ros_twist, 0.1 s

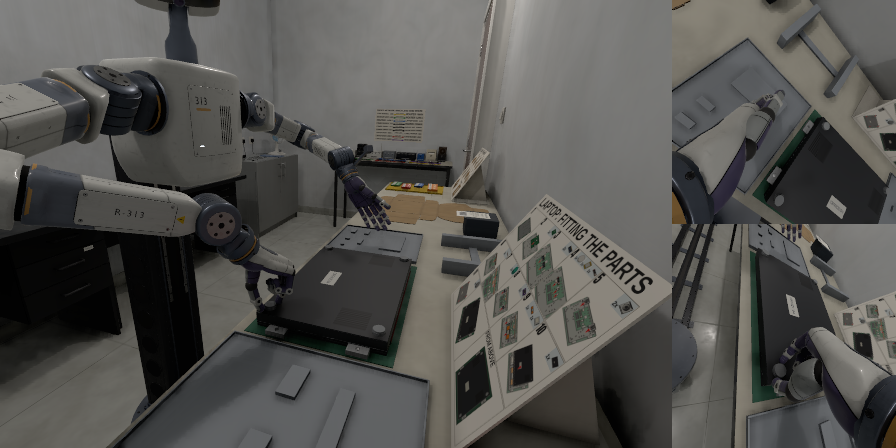R 382 -191 36, -1 1 -100, 49 87 0, 15, tips 14 25 124, 16 67 126, 6 44 70, -10 41 63, -21 40 57. L 465 256 110, 30 -81 -50, -54 -58 61, 30, tips 56 -104 74, 27 -143 97, 4 -154 102, -18 -145 97, -40 -123 85. Base. Camera 688 -690 380, -31 90 -30, 94 33 3

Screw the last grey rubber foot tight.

right_twist: {linear: {x: 0.000, y: 0.000, z: 0.000}, angular: {x: 0.00, y: 0.00, z: 0.00}}
right_gripper: {position: 0.009}
right_thumb: {thumb_x: -0.042, thumb_y: 0.030, thumb_z: 0.000}
right_index: {index_x: 0.046, index_y: -0.028, index_z: 0.001}
right_middle: {middle_x: 0.000, middle_y: 0.000, middle_z: 0.000}
right_ring: {ring_x: 0.000, ring_y: 0.000, ring_z: 0.000}
right_little: {little_x: 0.000, little_y: 0.000, little_z: 0.000}
left_twist: {linear: {x: 0.000, y: 0.000, z: 0.000}, angular: {x: 0.00, y: 0.00, z: 0.00}}
left_gripper: {position: 0.029}
left_thumb: {thumb_x: 0.000, thumb_y: 0.000, thumb_z: 0.000}
left_index: {index_x: 0.000, index_y: 0.000, index_z: 0.000}
left_middle: {middle_x: 0.000, middle_y: 0.000, middle_z: 0.000}
left_ring: {ring_x: 0.000, ring_y: 0.000, ring_z: 0.000}
left_little: {little_x: 0.000, little_y: 0.000, little_z: 0.000}
cmd_vel: {linear: {x: 0.000, y: 0.000}, angular: {z: 0.00}}
